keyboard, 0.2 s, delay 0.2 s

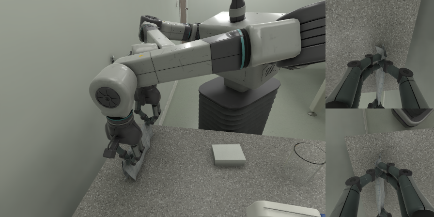R -94 378 452, -11 99 4, 96 12 -26, 0, tips 0 -6 145, 12 5 146, -12 4 146. L -139 377 287, -12 99 4, -96 -12 26, 0, tips 0 5 145, 12 -4 146, -12 -4 146. Camera 1354, -6 59 81, 99 10 0

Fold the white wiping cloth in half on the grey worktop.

R> d16 f8 s4 i1 j3 L> d16 f9 s5 i1 j3
